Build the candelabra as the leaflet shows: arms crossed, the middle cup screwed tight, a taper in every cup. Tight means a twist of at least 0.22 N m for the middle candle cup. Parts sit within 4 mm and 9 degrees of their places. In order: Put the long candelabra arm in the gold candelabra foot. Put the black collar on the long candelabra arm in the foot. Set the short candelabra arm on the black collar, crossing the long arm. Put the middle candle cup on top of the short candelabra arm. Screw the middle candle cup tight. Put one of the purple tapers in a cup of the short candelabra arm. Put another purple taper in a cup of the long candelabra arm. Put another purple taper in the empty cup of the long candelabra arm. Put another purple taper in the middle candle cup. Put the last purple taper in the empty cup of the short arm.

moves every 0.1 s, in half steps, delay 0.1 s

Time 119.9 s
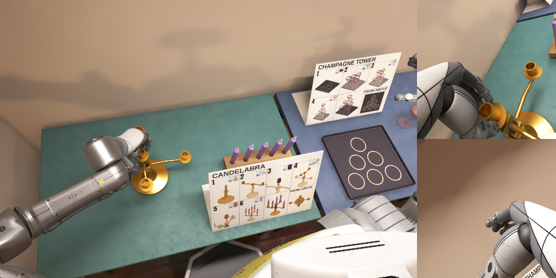C563 R646643373414511549544470585104t509490633i525612635m507613635r489613631e666720284 L454720345500600500459500409036t514476634i524423636m506425635r489455564e403636250

Lt499505500i501495500r500501506
Lr500501505
Lr500501504
hold
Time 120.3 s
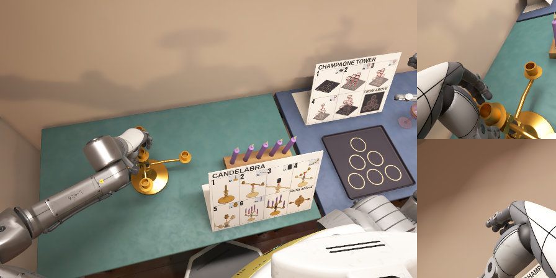C563 R646643373414512549544470585104t509490633i525612635m507613635r489613631e666720284 L454720345500600500459500409047t513481634i525418636m507418635r489456571e403636250

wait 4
L498492498
L500472498
L506452499500500498500
L523446505497504493500e514448516
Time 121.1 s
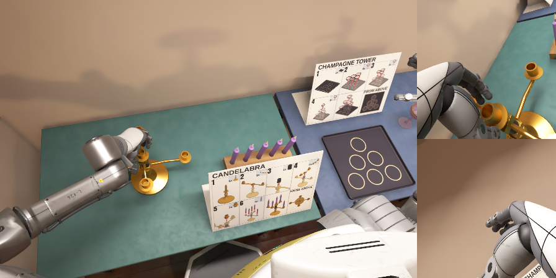C563 R646643373414512549544470585104t509490633i525612635m507613635r489613631e666720284 L454718345500600500460500409047t513481634i525418636m507418635r489456571e403634250

L546452517491508489500t500498500i500503500m500502500e524444542
L572466530486512484500t500497500m500501500e533458567
L591482539483514479500t501489498i500506499m500505499r500500498
L597496542483514475500t500498500i500501500m500502500r500501500
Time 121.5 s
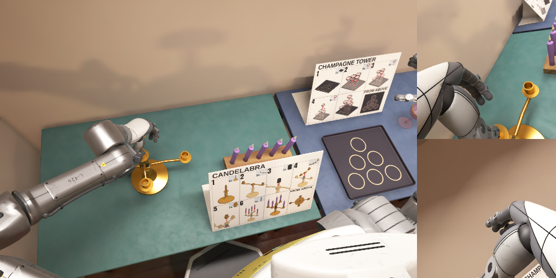C563 R646643373414511549544470584104t509490633i525612635m507613635r489613631e667720284 L464708348508600494455498411044t514479634i525420636m507419635r489456571e408625257

L597504542483514475500t500494499i500504499m500503499r500500499
L595512540483516475500t499504501i500499500m500500501r500500501
L595518540481516475500
L595528540481514475500e549578580
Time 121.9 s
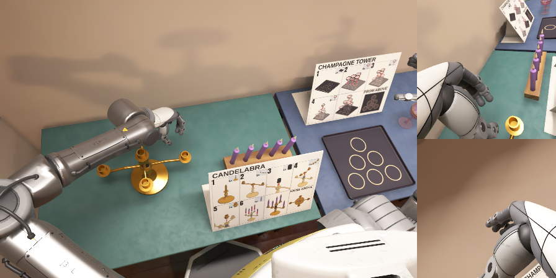C563 R646643373414512549544470585104t509490633i525612635m507613635r489613631e667720284 L485709357523595480445495417035t515474634i525424635m507422635r489456570e416630275

L593536539483514475500t500501500e558586579
L592544535483514475500e563590571
L589550531483514475500e572598565
L587556526485514476500e580600560
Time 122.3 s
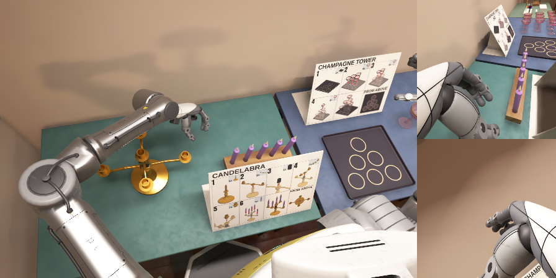C563 R646643373414512549544470585104t509490633i525612635m507613635r489613631e667720284 L508717365537585462434495425039t514477634i525422635m507421636r489456571e432653294

L583560524485514476500e591600553
L578570517483514477500e604600549
L573568512485514478500e611588542
L558558506488510482500
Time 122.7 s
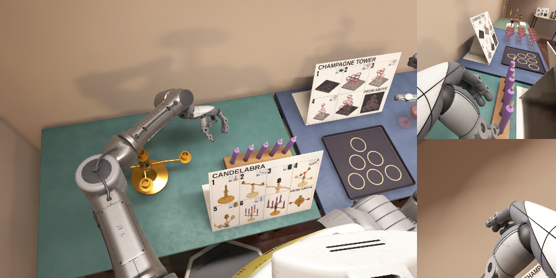C563 R646643373414512549544470585104t509490633i525612635m507613635r489613631e666720284 L525730369545572447425498433039t514477634i525422635m507421636r489456571e452673304

L538540501493506489500
L518518499497502495500
L505504497
L497498495500500500500
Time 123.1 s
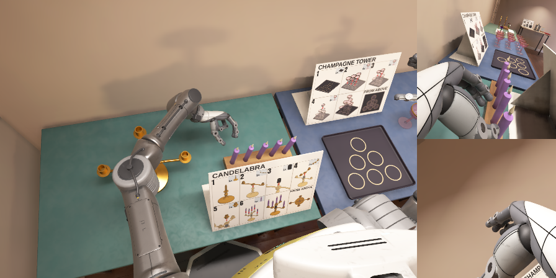C563 R646643373414512549544470585104t509490633i525612635m507613635r489613631e666720284 L533737370548565441423500437039t514477634i525422635m507421636r489456571e461679306

hold
L500498498
hold
L503500494
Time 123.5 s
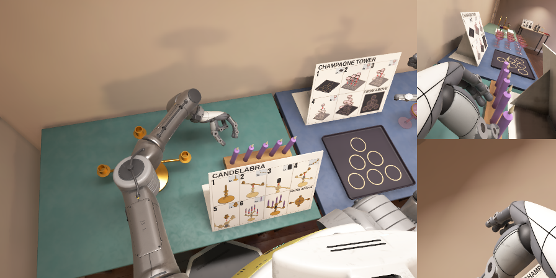C563 R646643373414512549544470585104t509490633i525612635m507613635r489613631e666720284 L533737370548565441423500437039t514477634i525422635m507421636r489456571e462679306

L511514481
L520528471502498500500
L525534465
L525532467t500498500i500502500m500503500
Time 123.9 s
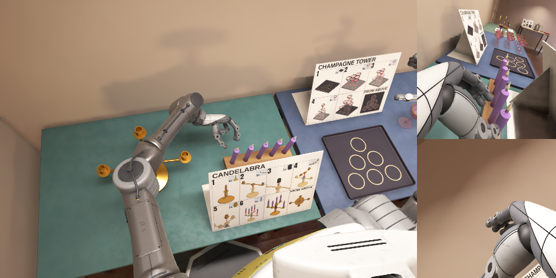C563 R646643373414511549544470585104t509490633i525612635m507613635r489613631e666720284 L535741367548565442423500436039t514477634i525422635m507421636r489456571e460681305

L525530469t501495500i500505500m500506500e501514494
L520524475
L510514483t501496500i500505500m500506500
L503504492t501496500i500505500m500506500
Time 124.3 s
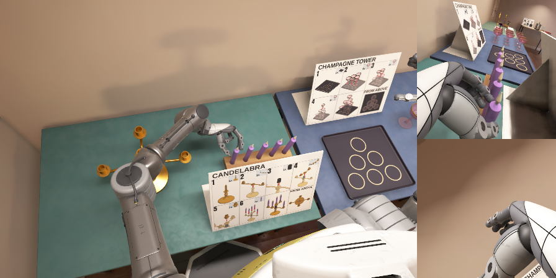C563 R646643373414511549544470585104t509490633i525612635m507613635r489613631e666720284 L540748361548566442423500436030t515473634i525426635m507427636r489456571e459685303

Li500505500m500506500
Lt501496500i500505500m500506499
Lt501496500i500505500m500506499
Li500505500m500505500
